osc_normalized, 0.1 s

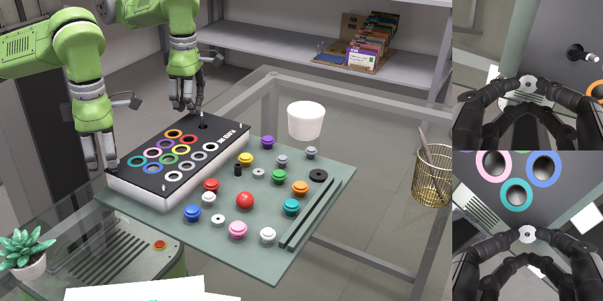R 321 -155 71, 0 0 -100, 74 -67 0, 16, tips 19 -16 146, 18 16 146, -18 5 145, -18 -4 145. L 318 122 69, 0 -1 -100, 29 -96 1, 16, tips 19 16 145, 18 -16 145, -18 -4 146, -18 6 146. Base. Camera 912 -600 551, -47 69 -55, 84 55 -2

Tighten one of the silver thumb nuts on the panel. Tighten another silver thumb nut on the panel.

[-0.015, 0.018, 0.001, 0.001, -0.006, -0.275, 0.97, 0.000, 0.000, 0.000, 0.000, 0.000, 0.000, 0.000, 0.000, 0.000, 0.000, 0.000, 0.000, 0.006, 0.020, -0.001, -0.003, 0.002, -0.267, 0.97, 0.000, 0.000, 0.000, 0.000, 0.000, 0.000, 0.000, 0.000, 0.000, 0.000, 0.000, 0.000, 0.000, 0.000, 0.000]
